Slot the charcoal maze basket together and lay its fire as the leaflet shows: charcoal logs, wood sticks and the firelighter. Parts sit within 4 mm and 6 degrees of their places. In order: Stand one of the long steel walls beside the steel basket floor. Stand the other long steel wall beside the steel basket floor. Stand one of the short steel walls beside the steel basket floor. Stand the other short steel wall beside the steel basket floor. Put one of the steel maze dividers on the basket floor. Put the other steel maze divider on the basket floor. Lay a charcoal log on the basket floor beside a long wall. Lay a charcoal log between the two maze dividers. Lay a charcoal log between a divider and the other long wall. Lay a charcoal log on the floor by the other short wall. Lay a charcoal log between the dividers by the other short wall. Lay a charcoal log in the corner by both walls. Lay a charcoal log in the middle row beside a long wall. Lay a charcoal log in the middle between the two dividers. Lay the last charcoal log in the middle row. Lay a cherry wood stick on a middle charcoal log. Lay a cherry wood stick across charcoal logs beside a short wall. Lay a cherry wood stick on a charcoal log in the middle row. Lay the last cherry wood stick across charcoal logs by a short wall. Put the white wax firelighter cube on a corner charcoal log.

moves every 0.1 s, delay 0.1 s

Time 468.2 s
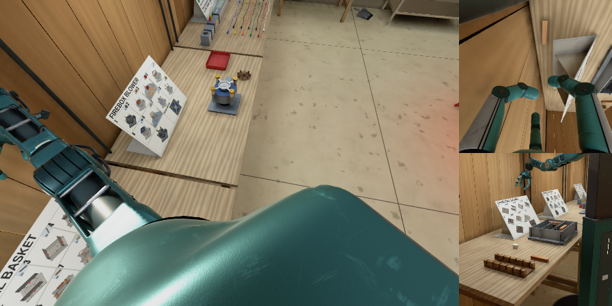C559 R351632321476592468566491425054t500494640i527516653m440535653e429587287

Rt500488503
Rt500483511
Rt500489509
R500501500t500491507e500502500
R500504500t500495503e500505500
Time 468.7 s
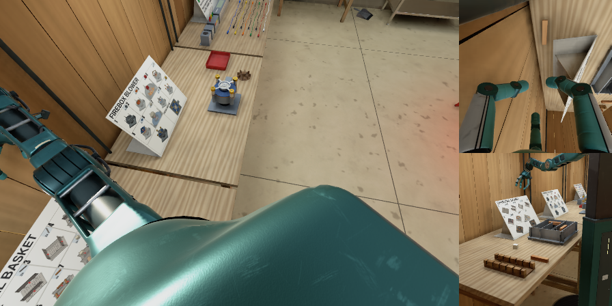C559 R351632321476592468566491425065t500475650i525515653m440535653e429587287

R500508500t500496502e500509500
R500513500e500513500
R500517500e500517500
R500521500e500520500
R500525500e500522500
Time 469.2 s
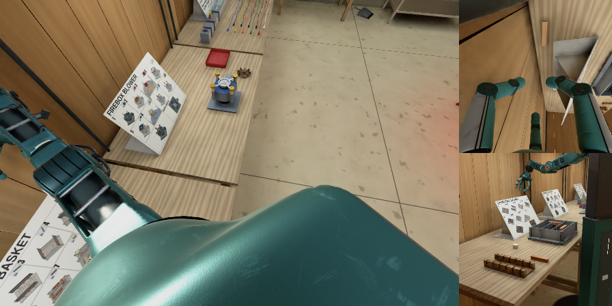C559 R351632321476592468566491425068t500471652i525515653m440535653e429588287

R500525500e500522500
R500523500e500522500
R500521500e500522500
R500521500e500522500
R500522500e500522500
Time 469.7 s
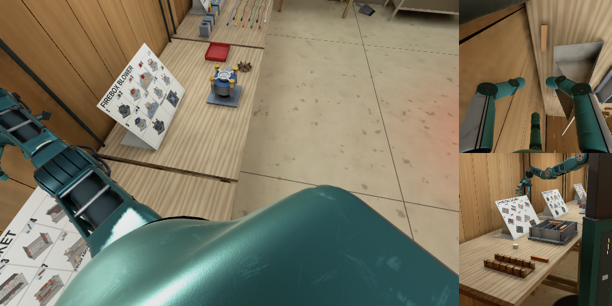C559 R351633321476592468566491425068t500471652i525515653m440535653e429589287

R500522500e500522500
R500522500e500522500
R500522500e500522500
R500521500e500522500
R500522500e500522500
